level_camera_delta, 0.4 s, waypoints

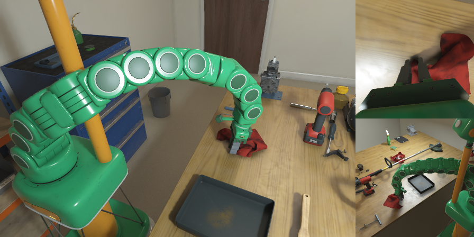R 187 681 712, -18 98 1, 5 0 100, 21. Camera 1460, -4 58 81, 100 6 0

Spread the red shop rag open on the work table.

R500505500500500500500
